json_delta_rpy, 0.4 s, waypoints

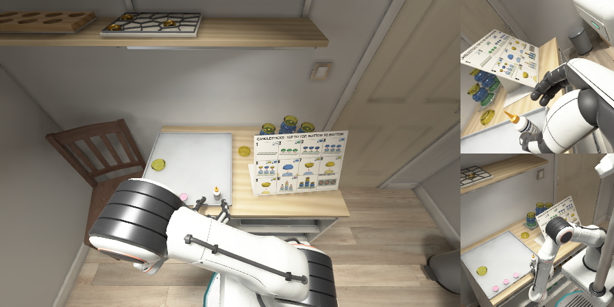R 354 230 89, 93 -18 -33, -21 -98 -6, 65, tips 21 23 177, 34 110 178, 9 110 178, -14 57 94, -30 55 85. Base. Head 0 50. Camera 17 158 828, 64 0 -77, 0 -100 0

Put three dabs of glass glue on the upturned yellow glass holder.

{"arm": {"position": {"x": 55.7, "y": -14.0, "z": -38.8}, "rotation": {"roll": -2.9, "pitch": 2.1, "yaw": 2.0}, "thumb": {"thumb_x": 0.0, "thumb_y": 0.5, "thumb_z": 0.0}, "index": {"index_x": 0.7, "index_y": 0.1, "index_z": 0.0}, "middle": {"middle_x": 0.0, "middle_y": -0.5, "middle_z": -0.3}, "ring": {"ring_x": 0.0, "ring_y": 0.2, "ring_z": -0.4}, "little": {"little_x": 0.7, "little_y": 0.3, "little_z": -0.3}}, "base": {"forward": 0.1, "left": 0.0, "turn_left": 0.0}}
